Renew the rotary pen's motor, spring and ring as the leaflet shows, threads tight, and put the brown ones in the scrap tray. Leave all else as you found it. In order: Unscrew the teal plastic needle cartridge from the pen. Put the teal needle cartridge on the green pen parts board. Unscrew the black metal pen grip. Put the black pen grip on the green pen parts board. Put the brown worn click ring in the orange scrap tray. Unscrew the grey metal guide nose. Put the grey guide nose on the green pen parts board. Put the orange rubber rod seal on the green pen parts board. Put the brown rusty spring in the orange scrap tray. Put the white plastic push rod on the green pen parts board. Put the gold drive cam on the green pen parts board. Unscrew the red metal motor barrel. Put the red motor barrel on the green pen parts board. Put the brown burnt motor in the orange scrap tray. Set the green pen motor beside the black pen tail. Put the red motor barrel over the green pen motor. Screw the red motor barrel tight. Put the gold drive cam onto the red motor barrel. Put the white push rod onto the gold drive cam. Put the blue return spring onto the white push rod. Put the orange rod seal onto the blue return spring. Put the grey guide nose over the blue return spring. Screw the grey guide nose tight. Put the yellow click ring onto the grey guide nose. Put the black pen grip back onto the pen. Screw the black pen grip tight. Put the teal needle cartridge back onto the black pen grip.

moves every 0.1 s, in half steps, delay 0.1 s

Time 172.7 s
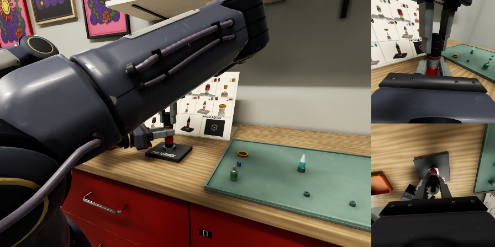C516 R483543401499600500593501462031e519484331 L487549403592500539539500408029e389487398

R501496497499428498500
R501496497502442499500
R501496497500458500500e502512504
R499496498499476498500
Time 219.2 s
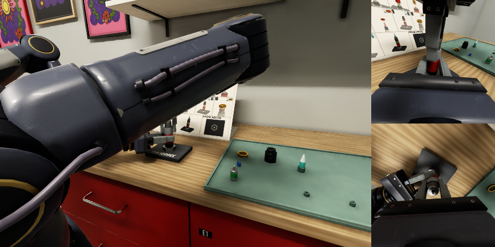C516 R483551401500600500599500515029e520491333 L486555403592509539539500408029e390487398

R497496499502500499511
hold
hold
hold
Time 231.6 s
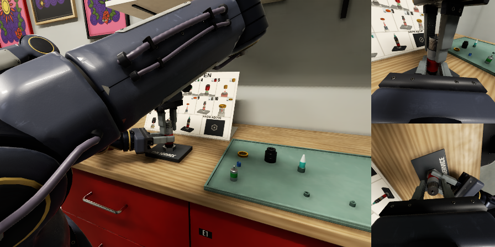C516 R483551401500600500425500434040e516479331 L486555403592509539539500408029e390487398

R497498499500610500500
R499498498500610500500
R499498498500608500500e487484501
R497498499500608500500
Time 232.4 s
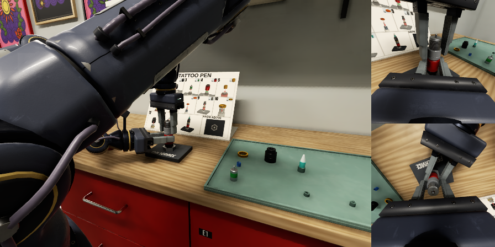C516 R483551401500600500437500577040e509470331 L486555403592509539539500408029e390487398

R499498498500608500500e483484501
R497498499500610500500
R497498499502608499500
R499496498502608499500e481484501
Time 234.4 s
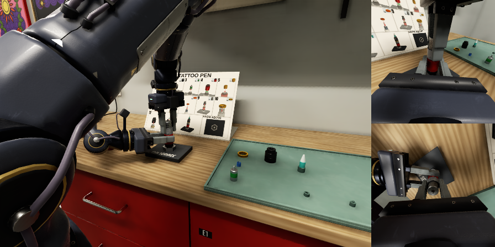C516 R483550401500600500578500563029e501462330 L486555403592509539539500408029e390487398

R497492499500462500500e512510502
R497494499500460500500
R498494501500450500500
R497494499500436500500
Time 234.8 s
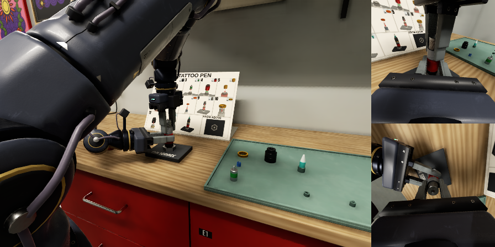C516 R483550401500600500556500583029e503464331 L486555403592509539539500408029e390487398

R499494498500428500500e517516499
R499494498501426502500
R499496498501428502500
R497494499500428500500
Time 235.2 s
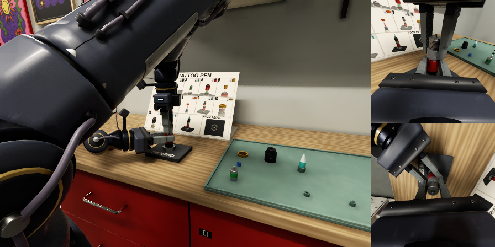C516 R484550401500600500507500600029e506467330 L486555403592509539539500408029e390486398

R497494499500426500500
R497496499500426500500e516518502
R499496498500428500500
R499496498501428502500
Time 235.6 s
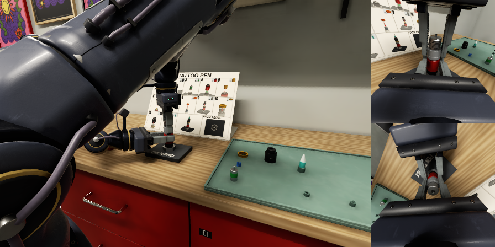C516 R483550401500600500454501589029e509470331 L486555403592509539539500408029e390487398

R499496498501426502500
R497496497500428500500e513518501
R497496497500442500500
R497496497500460500500
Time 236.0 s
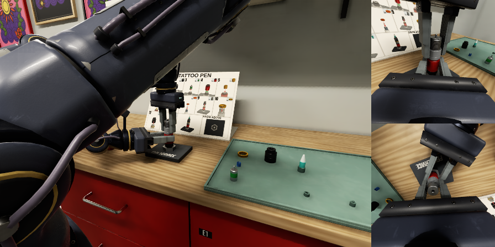C516 R483550401500600500416500554029e512473331 L486555403592509539539500408029e390487398

R499494498500478500500
hold
hold
hold
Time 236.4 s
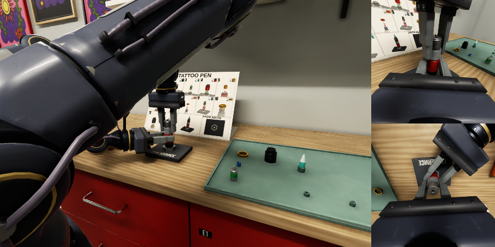C516 R483550401500600500409500541029e512473331 L486555403592509539539500408029e390487398

R498496496501486502500
R498496496501468502500
R497496499500450500500
R497496499500438500500e509518505
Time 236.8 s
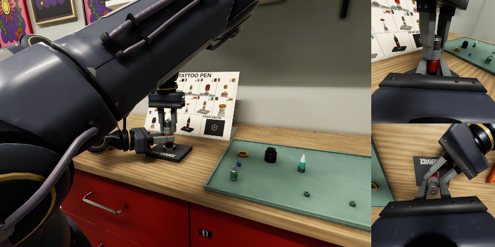C516 R483550401500600500402500521029e512474330 L486555403592509539539500408029e390486398

R499496498500430500500
R499496498500428500500
R499494498500430500500
R499494498500428500500e510518502
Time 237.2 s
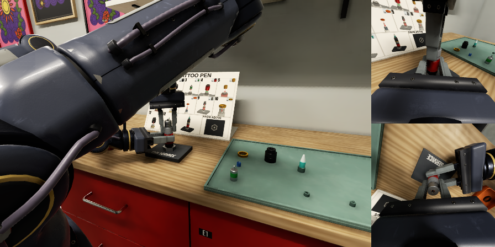C516 R483550401500600500405500469029e514477331 L486555403592509539539500408029e390486398

R499496498500428500500
R499496498500428500500
R499496498500430500500
R499496498500428500500e510518502
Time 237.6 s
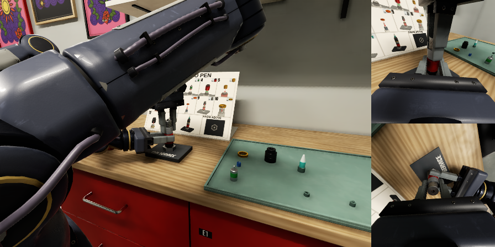C516 R483550401500600500433500426029e516480331 L486555403592509539539500408029e390486398

R499494498500428500500
R499496498500428500500
R499496498500428500500
R499496498500430500500e505518502
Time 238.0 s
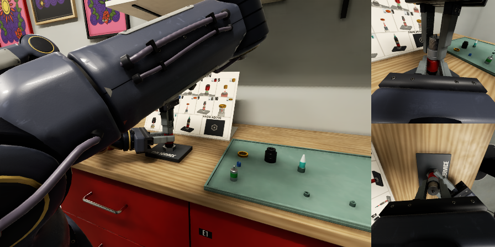C516 R483550401500600500481500402029e518482331 L486555403592509539539500408029e390486398

R499496498500430500500
R499496498500428500500
R499494498500430500500
R499496498500430500500e506516504
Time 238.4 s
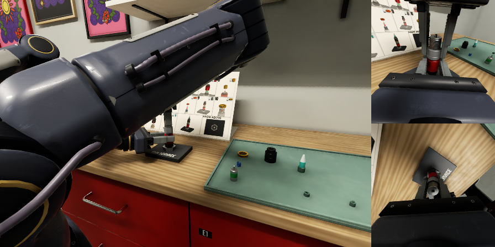C516 R483550401500600500533500405029e519485331 L486555403592509539539500408029e390486397

R499496498500428500500
R499496498500426500500
R499496498500428500500e503514503
R499496498500430500500
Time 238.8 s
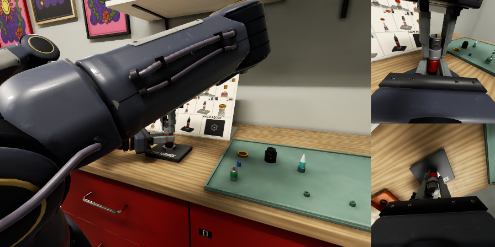C516 R483550401500600500577500436029e520488332 L486555403592509539539500408029e390486398

R499496498500430500500
R499496498500428500500e503514503
R499496498500428500500
R499496498500432500500
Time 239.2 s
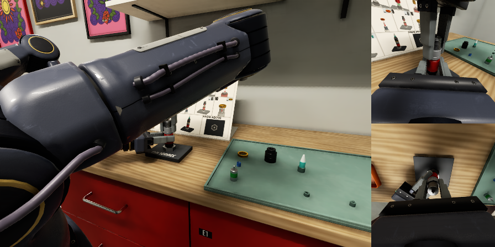C516 R483550401500600500598500482029e521491332 L486555403592509539539500408029e390486398

R499496498500442500500e502512504
R499496498500458500500
R499496498500478500500
R499496498
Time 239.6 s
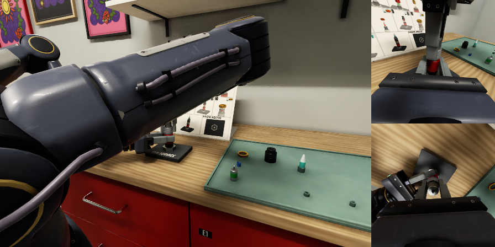C516 R483550401500600500599500514029e521492332 L486555403592509539539500408029e390486398

hold
hold
R499496498500500500515
R499496498500500500511
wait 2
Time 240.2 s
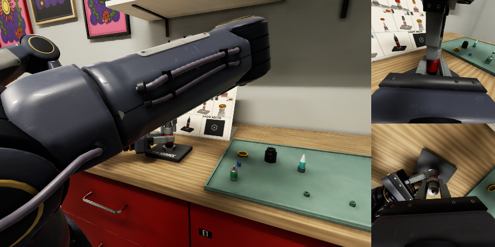C516 R484550401500600500599500515040e521492332 L486555403592510539539500408029e390487398

hold
hold
R499500498500508500500
R497502499500522500500
R497504499500538500500
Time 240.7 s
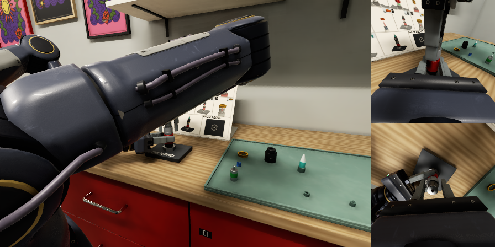C516 R484550401499600500599501510040e521492332 L486555403592509539539500408029e390487398

R497502499500548500500
R499500498499564498500e496496502
R499498498499586498500
R497498499500604500500e496490500
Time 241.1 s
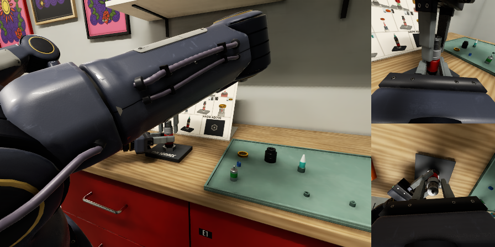C516 R483550401500600500595500469040e520490332 L486555403592509539539500408029e390487398

R497498499502608499500
R499498498500610500500e494486500
R499498498500608500500
R497498499500608500500e493484499
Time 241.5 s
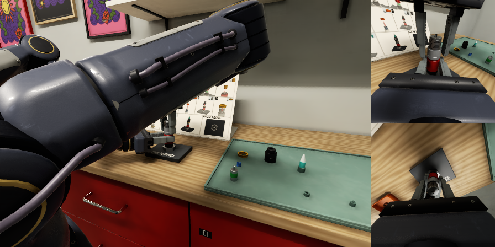C516 R483550401500600500544500410040e519486332 L486555403592509539539500408029e390487398

R497496499500608500500
R499498498500608500500e492484501
R499498498500610500500
R498500496500610500500e491484499
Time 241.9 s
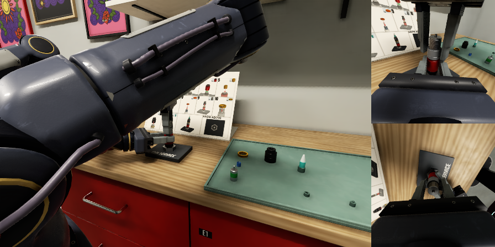C516 R483550401500600500467500406040e517482331 L486555403592509539539500408029e390487398

R499498498500610500500
R499498498500606500500
R499498498500608500500e489484500
R499498498500608500500
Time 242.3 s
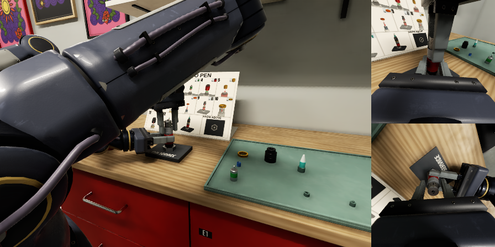C516 R483550401500600500409500458040e515478331 L486555403592509539539500408029e390487398

R499498498500610500500
R497498499500610500500e487482501
R497498499500608500500
R499500498500608500500
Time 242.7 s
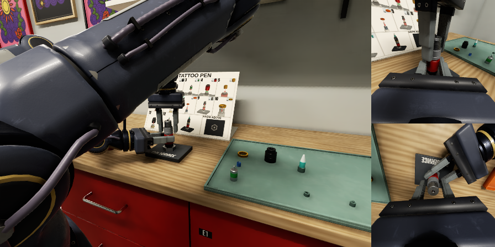C516 R483550401500600500407500537040e512473331 L486555403592509539539500408029e390487398

R497498499500608500500e486484502
R497498499500610500500
R499498498500608500500
R499498498500610500500e483482501
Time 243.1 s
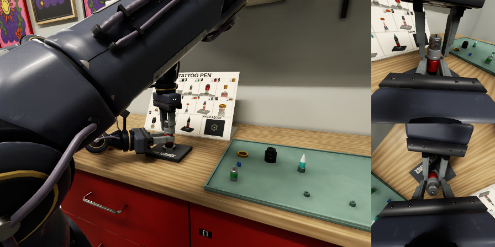C516 R483550401500600499462500592040e508469331 L486555403592509539539500408029e390487398

R499498498500610500500
R499498498500606500500
R499498498502608499500e481484501
R499498498502598499500
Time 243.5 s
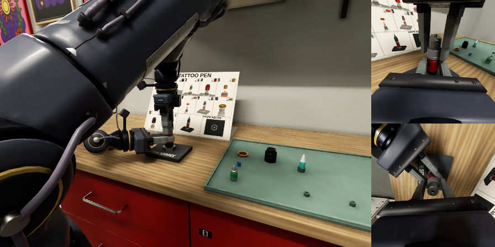C516 R483550401500600500540500592040e504464330 L486555403592509539539500408029e390487398

R499498498500576500500
R499496498500548500500
R499498498500520500500
R499498498500504500500
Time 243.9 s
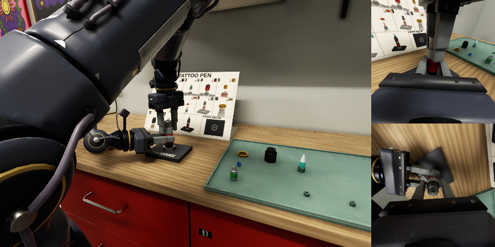C516 R484550401500600500578500562040e502462330 L486555403592509539539500408029e390487398

hold
R499498498500500500460
hold
hold
hold
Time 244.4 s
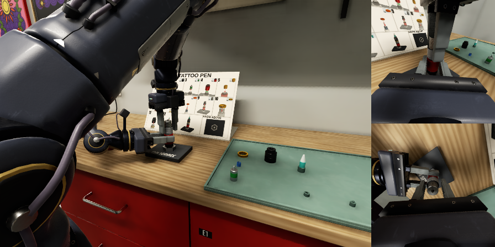C516 R484550401500600500579500562038e502462330 L486555403592509539539500408029e390487398

hold
hold
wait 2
R499496498502484499500
R499494498502468499500
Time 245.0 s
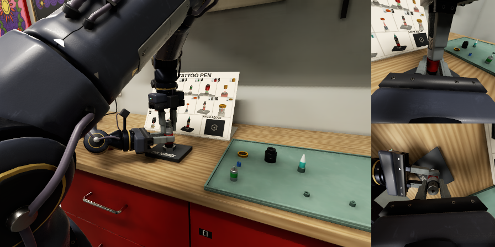C516 R483550401499600500578501563029e502462330 L486555403592510539539500408029e390487398

R499492498500464500500e512510502
R499494498500462500500
R499494498500448500500
R499494498500434500500
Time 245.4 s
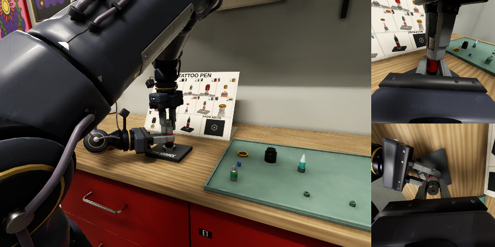C516 R484550401500600500557500582029e504464330 L486555403592509539539500408029e390487398

R499496498500428500500
R497496499500428500500e516518502
R497496499500428500500
R497496499500428500500
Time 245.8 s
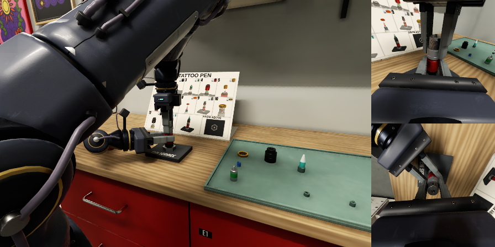C516 R484550401500600500507500600029e507467330 L486555403592509539539500408029e390487398

R497494499500428500500
R499494498500428500500e515518500
R499496498501428502500
R498496496501428502500
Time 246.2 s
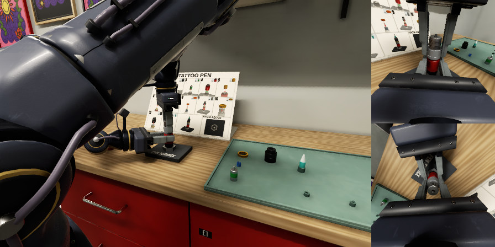C516 R484550401500600500455500589029e510470330 L486555403592509539539500408029e390487398

R497494497500428500500
R497494497500428500500
R499500498500428500500e514520503
R499500498500430500500
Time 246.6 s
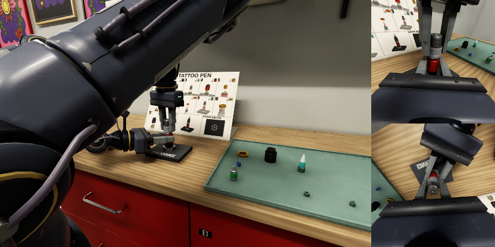C516 R483549401500600500415500553029e512473330 L486555403592509539539500408029e390487398

R499500498500442500500
R499498498500458500500
R499500498500478500500
hold
